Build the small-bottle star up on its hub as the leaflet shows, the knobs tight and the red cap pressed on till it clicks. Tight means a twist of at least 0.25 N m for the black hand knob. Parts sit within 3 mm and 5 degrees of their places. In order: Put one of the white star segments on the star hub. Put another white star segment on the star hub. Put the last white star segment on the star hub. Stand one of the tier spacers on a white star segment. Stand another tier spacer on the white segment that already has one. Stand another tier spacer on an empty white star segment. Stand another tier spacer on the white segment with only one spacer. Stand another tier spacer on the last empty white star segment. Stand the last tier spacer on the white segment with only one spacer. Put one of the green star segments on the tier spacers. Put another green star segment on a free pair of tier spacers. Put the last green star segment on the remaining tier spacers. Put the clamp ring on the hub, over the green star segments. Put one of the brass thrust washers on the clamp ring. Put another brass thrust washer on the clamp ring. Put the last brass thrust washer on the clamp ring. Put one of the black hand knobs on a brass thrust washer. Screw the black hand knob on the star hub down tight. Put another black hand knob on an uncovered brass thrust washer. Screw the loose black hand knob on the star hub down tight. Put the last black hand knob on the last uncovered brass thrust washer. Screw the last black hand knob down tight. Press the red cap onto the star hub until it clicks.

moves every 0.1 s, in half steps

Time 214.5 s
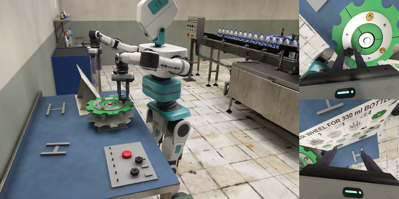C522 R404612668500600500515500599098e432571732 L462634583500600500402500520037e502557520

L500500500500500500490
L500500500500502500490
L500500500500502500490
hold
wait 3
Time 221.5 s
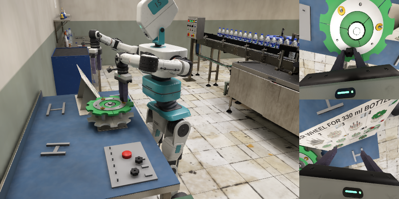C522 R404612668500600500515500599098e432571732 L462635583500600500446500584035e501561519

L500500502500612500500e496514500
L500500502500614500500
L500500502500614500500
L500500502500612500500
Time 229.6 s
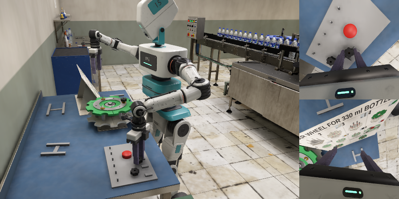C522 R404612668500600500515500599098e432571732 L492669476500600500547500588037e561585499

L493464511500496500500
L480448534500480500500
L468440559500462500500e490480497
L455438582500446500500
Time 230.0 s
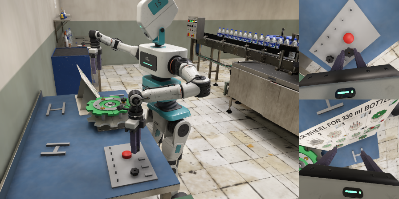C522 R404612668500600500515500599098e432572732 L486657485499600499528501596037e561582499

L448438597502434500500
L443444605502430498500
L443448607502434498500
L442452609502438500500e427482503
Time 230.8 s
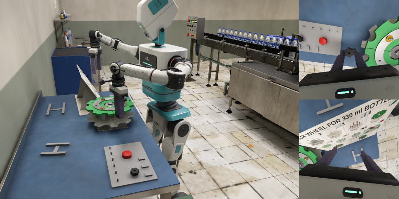C522 R404612668500600500515500599098e432571732 L463636529500600499444501583036e531575501

L440464610502444500500
L440464610500442502500e407470543
L440466612500442502500e408464553
L438470612502440500500
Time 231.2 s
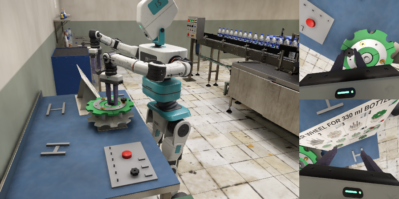C522 R404612668500600500515500599098e432572732 L448628557500600499412501547036e510569511

L438474612502438500500
L438478612500432502500
L438480612500428502500
L443490607502430502500
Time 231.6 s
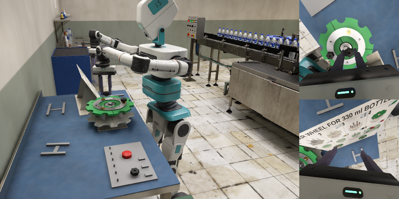C522 R404612668500600500515500599098e432572732 L435623581501600499400501498036e491564529

L448500593502438502500e450488579
L461514568500458504500
L473526545500480504500
L486528521502492502500
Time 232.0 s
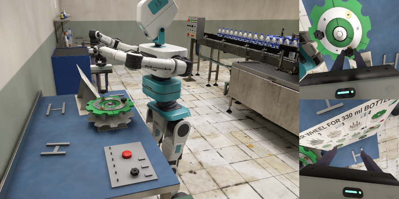C522 R404612668500600500515500599098e432571732 L428626595500600499404500472037e482563544

L495518506
L500510500
hold
hold
hold
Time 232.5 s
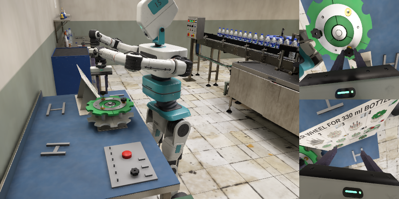C522 R404612668500600500514500599098e432571732 L428629595500600500404500471037e482565544

hold
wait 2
L500508498
L498516498
L498520500
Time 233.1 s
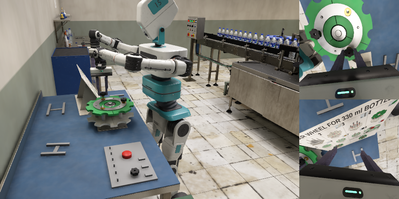C522 R404612668500600500515500599098e432571732 L427631595500600500404500471037e482566544

L500518500
L500516500
L500512500
L500506500
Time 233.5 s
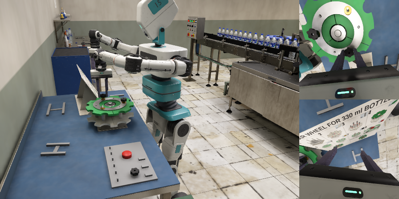C522 R404611668500600500515500599098e432571732 L428633595500600500404500471036e481568543

hold
hold
L500502500500548500500
L500502500500594500500e500502500
L500502500500610500500
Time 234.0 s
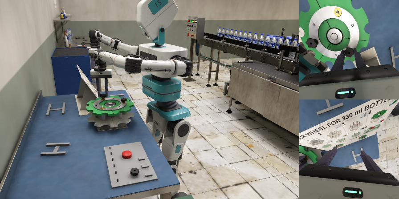C522 R404612668500600500515500599098e432571732 L428633595500600500400500505035e481568543

L500502500500612500500
L500502500500612500500
L500502500500612500500e502504496
L500502500500612500500
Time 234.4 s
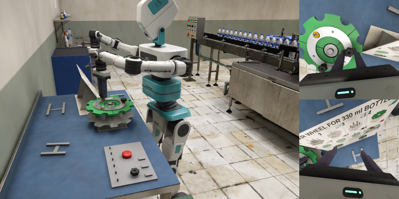C522 R404612668500600500515500599098e432571732 L428633595500600500429500571035e481570543

L500502500500612500500
L500502500500612500500
L500502500500612500500e500502500
L500502500500612500500
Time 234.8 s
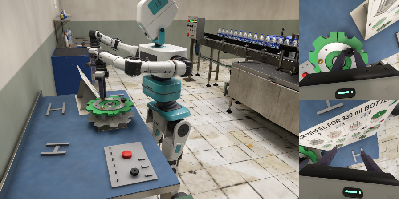C522 R404612668500600500514500599098e432571732 L428634595500600500506500600035e481571543

L500502500500612500500
L500502500500612500500
L500502500500612500500e502504496
L500502500500614500500
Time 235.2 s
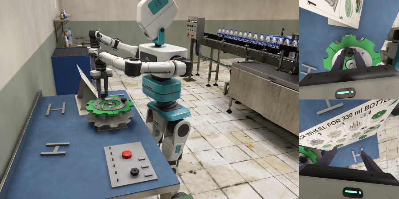C522 R404611668500600500515500599098e432571732 L428634595500600500584500553035e481572543

L500502500500614500500
L500502498502612500500e500502498
L500502498502612500500
L500502500500612500500
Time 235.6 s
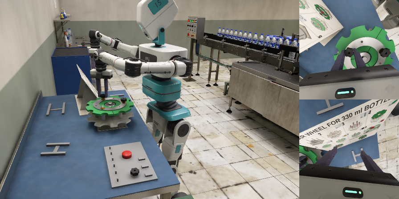C522 R404612668500600500515500599098e432572732 L428634595500600500598500482035e481573543

L500502500500612500500
L500502500500612500500e500502500
L500502500500612500500
L500502500500612500500
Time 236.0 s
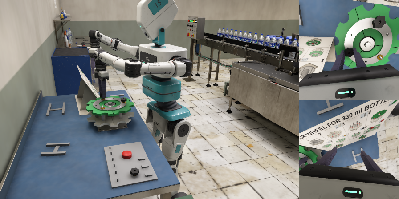C522 R404612668500600500515500599098e432572732 L428634595500600500543500410035e481574543

L500502500500612500500e500502500
L500502500500612500500
L500502500500604500514
L500502500500566500500
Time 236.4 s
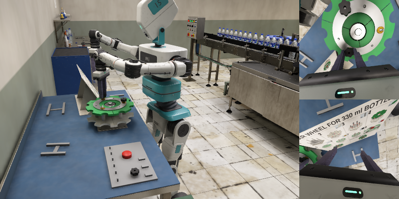C522 R404612668500600500515500599098e432572732 L428634595500600500463500407035e481575543

L500502500500524500500
hold
hold
hold
